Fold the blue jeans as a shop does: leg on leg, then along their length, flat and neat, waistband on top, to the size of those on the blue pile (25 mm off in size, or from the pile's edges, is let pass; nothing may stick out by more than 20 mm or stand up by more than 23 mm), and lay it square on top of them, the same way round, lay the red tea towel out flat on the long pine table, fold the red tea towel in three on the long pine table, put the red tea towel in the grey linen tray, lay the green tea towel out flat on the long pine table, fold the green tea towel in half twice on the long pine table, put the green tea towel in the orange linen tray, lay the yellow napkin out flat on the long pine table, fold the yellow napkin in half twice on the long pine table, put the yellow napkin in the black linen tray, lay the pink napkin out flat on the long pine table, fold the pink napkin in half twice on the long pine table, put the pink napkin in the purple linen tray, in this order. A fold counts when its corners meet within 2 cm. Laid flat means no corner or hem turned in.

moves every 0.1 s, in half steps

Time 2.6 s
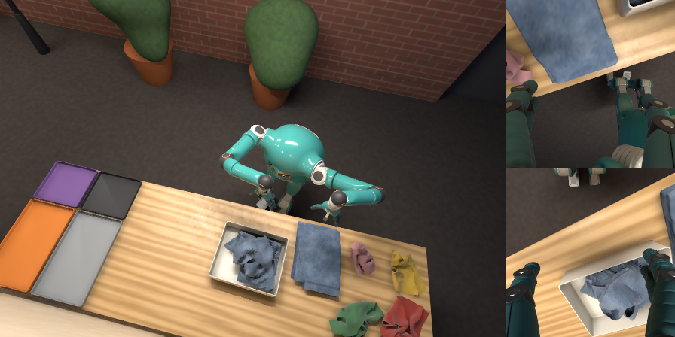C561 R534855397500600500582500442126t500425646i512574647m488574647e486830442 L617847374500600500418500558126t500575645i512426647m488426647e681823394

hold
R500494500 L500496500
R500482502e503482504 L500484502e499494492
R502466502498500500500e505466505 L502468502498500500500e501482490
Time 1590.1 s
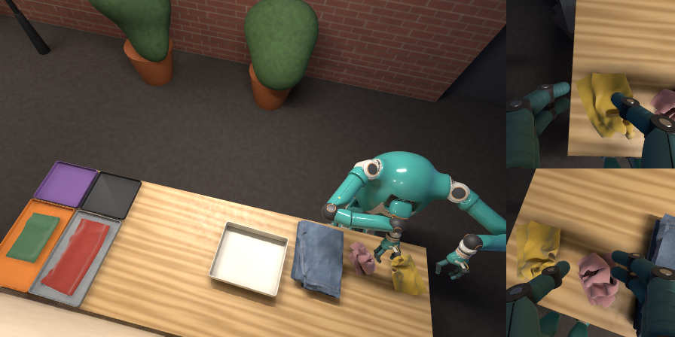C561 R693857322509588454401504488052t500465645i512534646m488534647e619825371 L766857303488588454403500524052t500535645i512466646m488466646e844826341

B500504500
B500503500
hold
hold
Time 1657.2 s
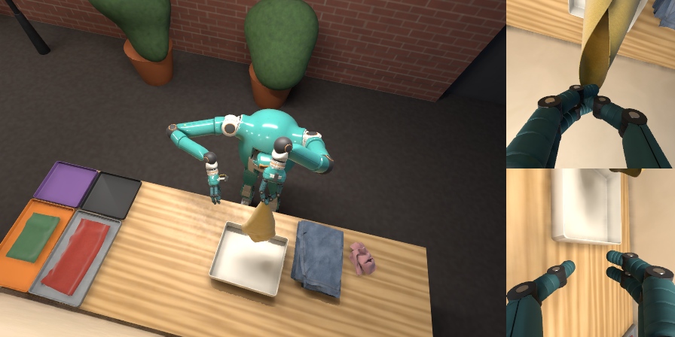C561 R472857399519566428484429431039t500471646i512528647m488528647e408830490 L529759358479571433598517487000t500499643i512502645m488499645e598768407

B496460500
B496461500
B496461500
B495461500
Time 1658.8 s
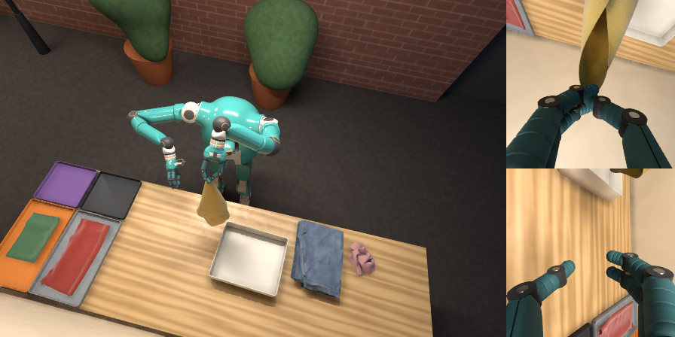C561 R413857421519566428485429431039t500471646i512528647m488528647e348830512 L470759380479571433598517488000t500499643i512502645m488499645e538768429

B496470500
B497471500
B497472501
B497473501
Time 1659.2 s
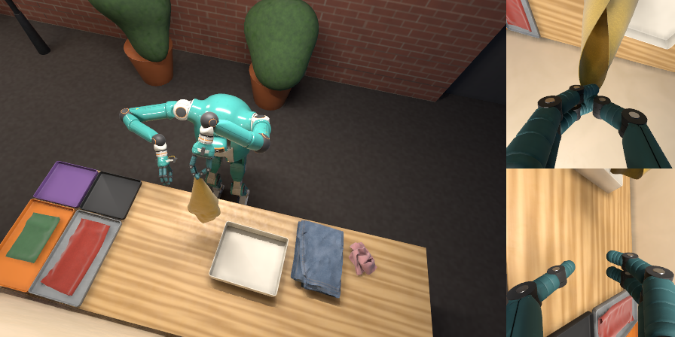C561 R401857425519566428485429431039t500471646i512528647m488528647e336830516 L459759385479571433598517488000t500499643i512502645m488499645e526768433

B497473500
B497474500
B497475500
B497476500
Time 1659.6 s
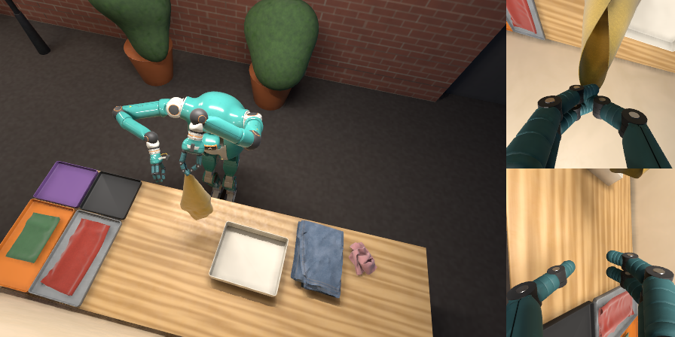C561 R390857429519566428485429431039t500471646i512528647m488528647e325830520 L448759389479571433598517488000t500499643i512502645m488499645e516768437

B498478500
B498479500
B498480500
B498480500
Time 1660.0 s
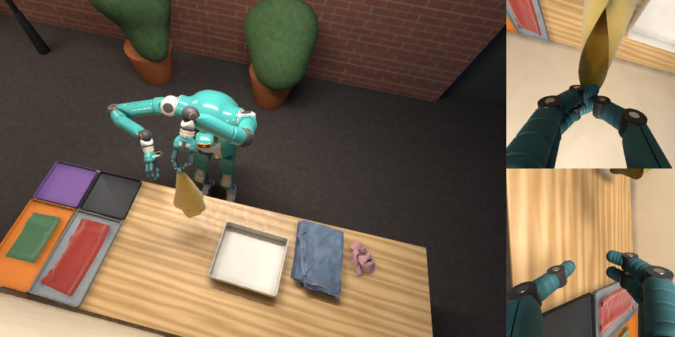C561 R382857432519566428485429431039t500471646i512528647m488528647e316830523 L439759392479571433598517488000t500499643i512502645m488499645e507768440

B498481500
B498483500
B498484500
B498485500
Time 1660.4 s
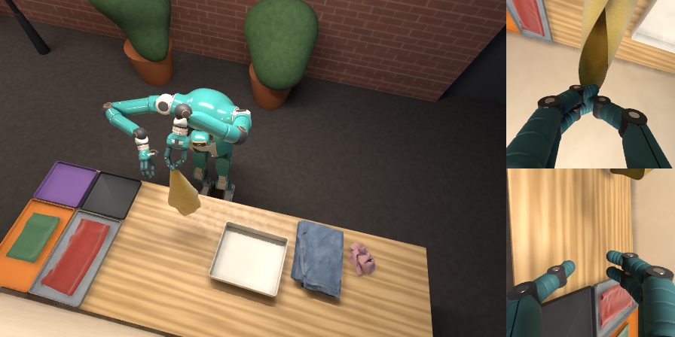C561 R375857435519566428485429431039t500471646i512528647m488528647e309830526 L432759394479571433598517488000t500499643i512502645m488499645e499768443

B498486500
B499487500
B499488500
B499489500
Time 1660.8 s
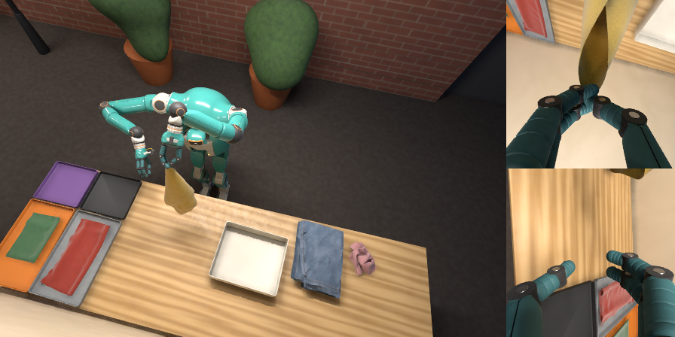C561 R370857437519566428485429431039t500471646i512528647m488528647e304830528 L427759396479571433598517488000t500499643i512502645m488499645e494768445

B499491500
B499492500
B499493500
B499494500
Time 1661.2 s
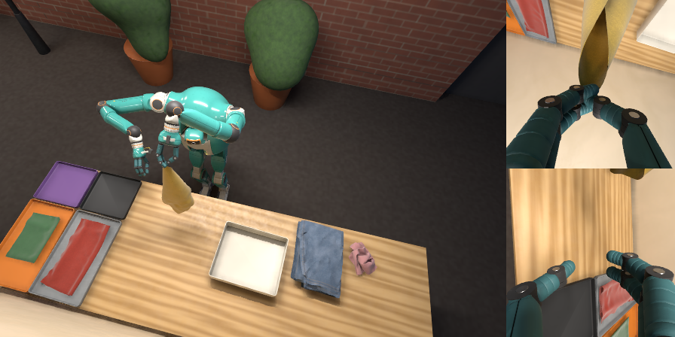C561 R366857438519566428485429431039t500471646i512528647m488528647e300830529 L424759397479571433598517488000t500499643i512502645m488499645e490768446

B499496500
B500497500
B500498500
hold
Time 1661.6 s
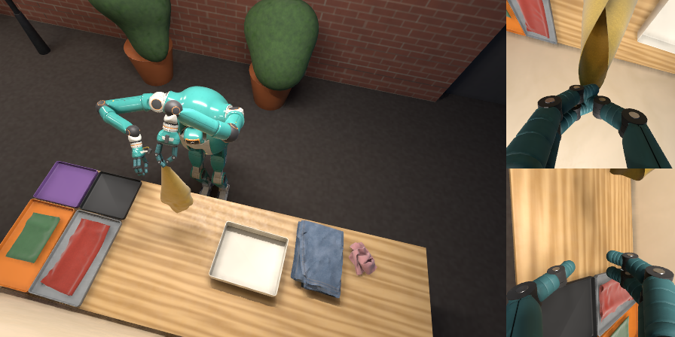C561 R365857438519566428485429431039t500471646i512528647m488528647e299830530 L423759398479571433598517488000t500499643i512502645m488499645e489768447

hold
hold
hold
hold
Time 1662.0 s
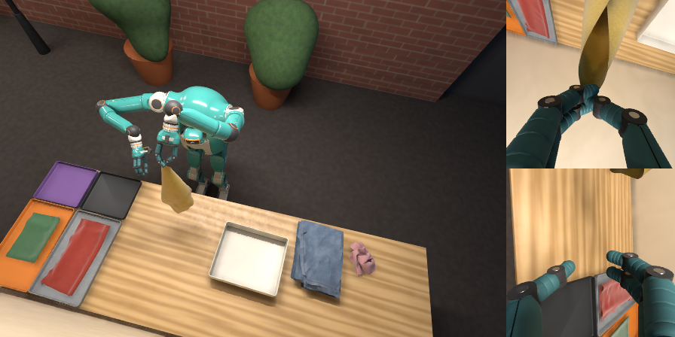C561 R365857438519566428485429431039t500471646i512528647m488528647e299830530 L423759398479571433598517488000t500499643i512502645m488499645e489768447

hold
hold
hold
hold
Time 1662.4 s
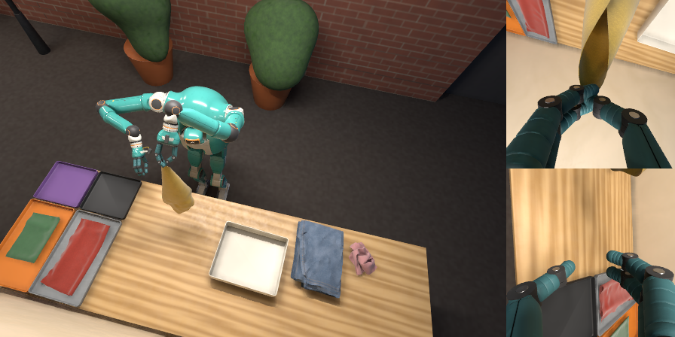C561 R365857438519566428485429431039t500471646i512528647m488528647e299830530 L423759398479571433598517488000t500499643i512502645m488499645e489768447

hold
hold
E499501
E489514
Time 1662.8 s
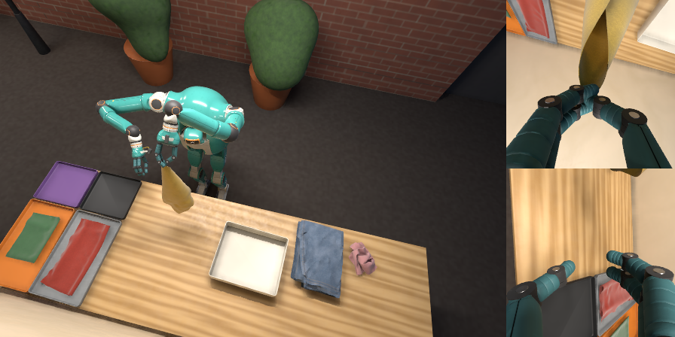C561 R365857438519566428485429431039t500471646i512528647m488528647e299830530 L423759398479571433598517488000t500499643i512502645m488499645e489768447

E469537
E450560
E444567
E458551
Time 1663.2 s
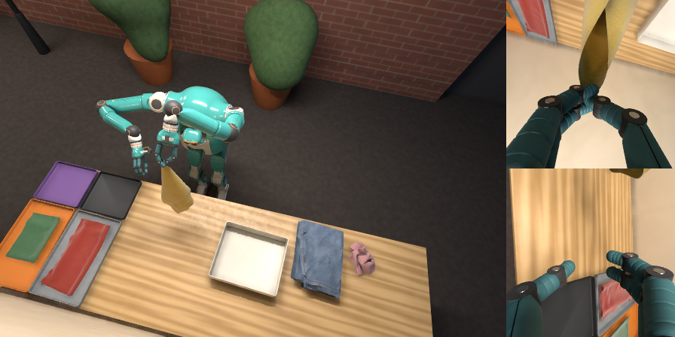C561 R365857438519566428485429431039t500471646i512528647m488528647e299830530 L423759398479571433598517488000t500499643i512502645m488499645e489768447

hold
hold
hold
hold
hold
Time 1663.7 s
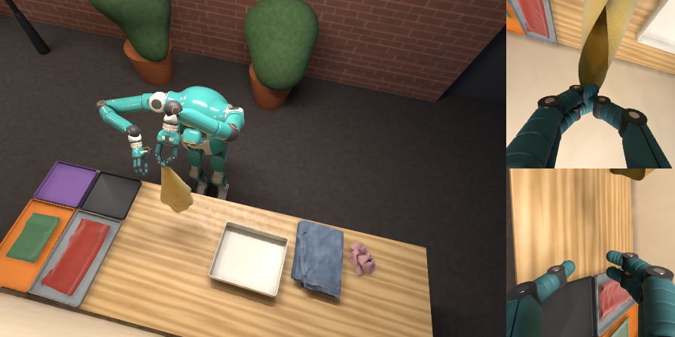C561 R365857438519566428485429431039t500471646i512528647m488528647e299830530 L423759398479571433598517488000t500499643i512502645m488499645e489768447

hold
hold
hold
hold
L500504508502502500500
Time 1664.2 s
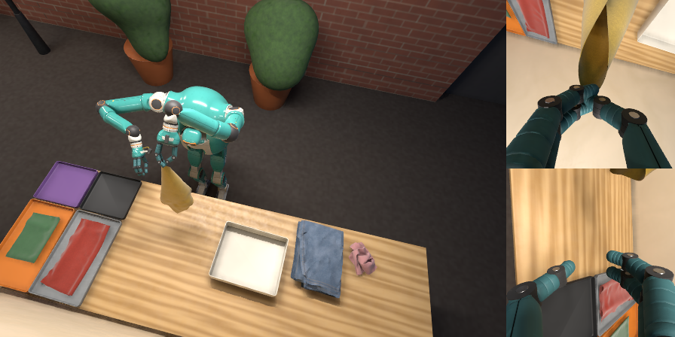C561 R365857438519566428485429431039t500471646i512528647m488528647e299830530 L423759398479571433598517488000t500499643i512502645m488499645e489768447

L500510518503502497500e513496503
L504520532505504497500e524492504
L507530544509506496500e530494505
L507536554511510493500e535490508
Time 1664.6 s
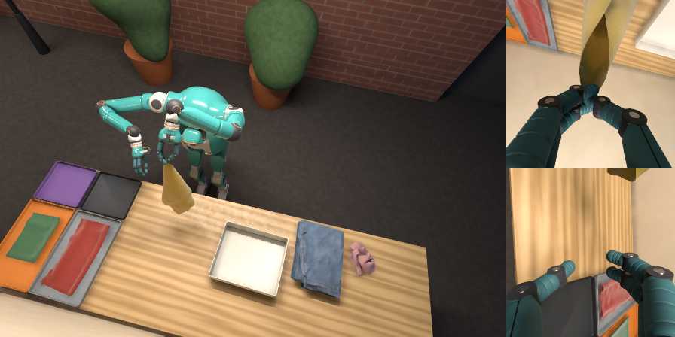C561 R365857438519566427485429431039t500471646i512528647m488528647e299829530 L424763404479574436598515485000t500499643i512502645m488499645e494767448

L505548554513510493500e537490509
L504554549515510492500e533490508
L502546549515512492500e531484515
L500558543517512492500e522494507
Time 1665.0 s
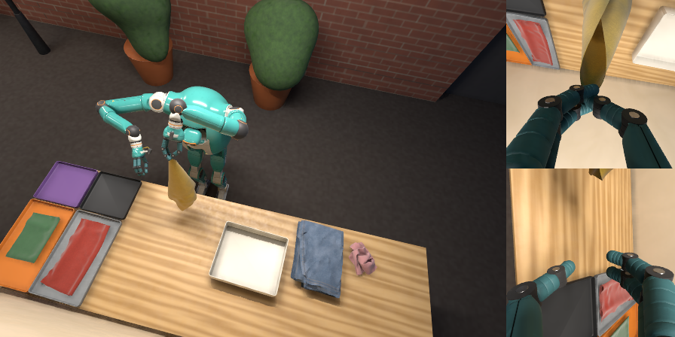C561 R365858438519567428485429431039t500471646i512528647m488528647e299830530 L424774416479581445597511479000t500499643i512502644m488499645e501765450

L498554542513510493500e516502500
L499564537510510491500
L498574532506510492500
L497568528502510493500
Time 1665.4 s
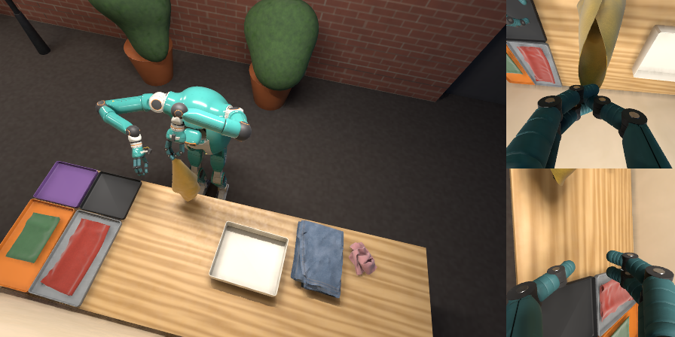C561 R365857438519566428485429431039t500471646i512528647m488528647e299830530 L424788424480585452596507472000t500499643i512502644m488499645e505767448

L497566519502510493500
L494558500497510495500
L492548477491510496500
L488540450489512497500
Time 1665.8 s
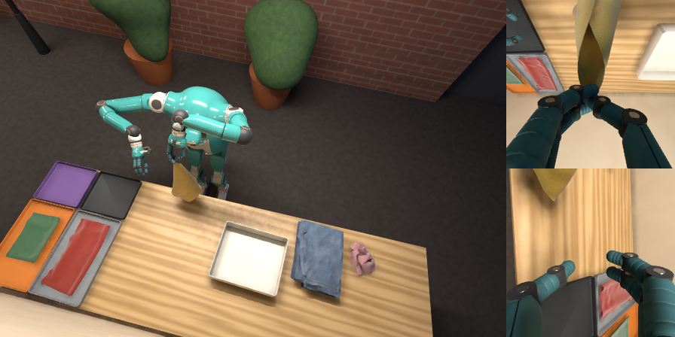C561 R365857438519566428485429431039t500471646i512528647m488528647e299829530 L423801424480585451594502465000t500499643i512502645m488499645e506772445

L485536430487512499500
L483538430487512499500
L484540436485510498500
L485544440483510498500
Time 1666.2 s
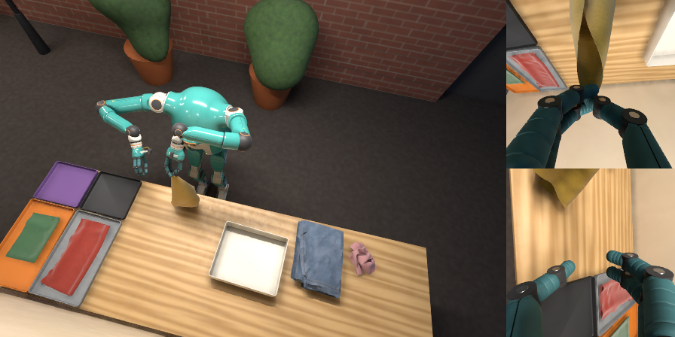C561 R365857438519566428485429431039t500471646i512528647m488528647e299830530 L419809410477580445590497457000t500499643i512502645m488499645e506779441

L486546442483510498500
L486548442485510498500
L484548442485510499500
L486548442483510498500
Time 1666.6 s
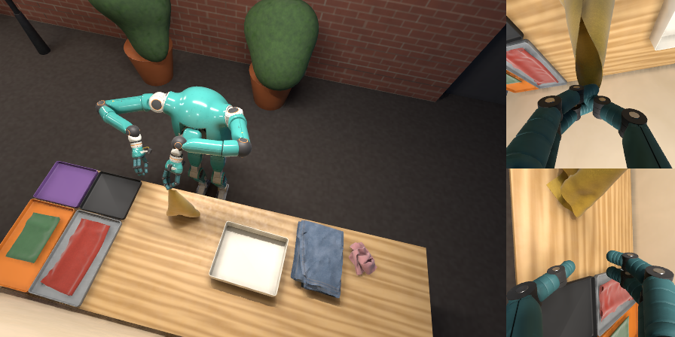C561 R365857438519566428485429431039t500471646i512528647m488528647e299829530 L416819397474574438587490451000t500499643i512502645m488499645e505786437

L486546444483508498500
L485548446483510498500
L484550450483510496500
L489548457484508496500
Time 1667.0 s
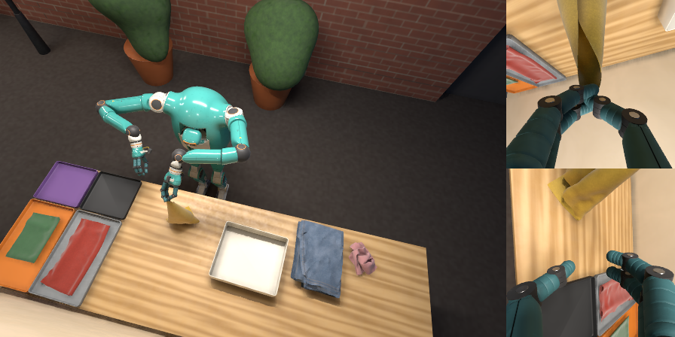C561 R365857438519566428485429431039t500471646i512528647m488528647e299829530 L413830385471566431583481447000t500499643i512502645m488499645e504794434

L493540465487508497500
L494530475491506498500
L494520485494504500500
L498508492
